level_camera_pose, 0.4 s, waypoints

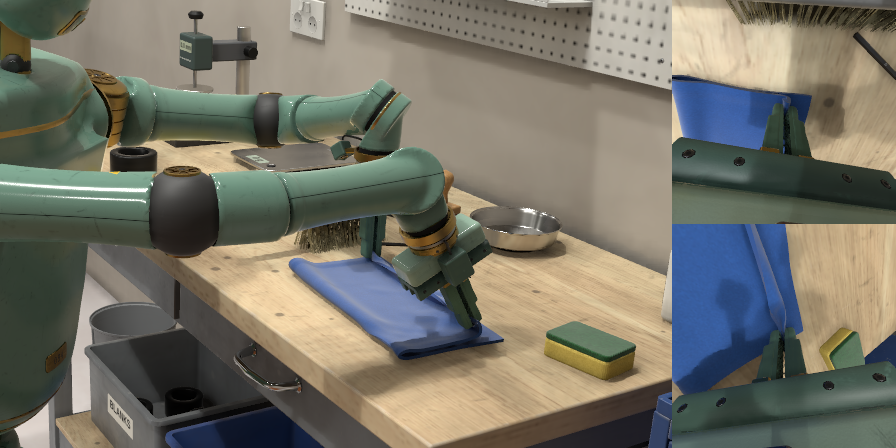R 196 523 1280, 44 87 21, 79 -49 37, 5. L 81 529 1538, 0 100 0, 91 1 42, 4. Camera 1459, 2 31 95, 100 -5 0
R549631570544587521579451537005 L520632634500600500591501542004

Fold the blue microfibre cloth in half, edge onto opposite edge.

R549631570544587521579451537016 L520632634500600500591500542016
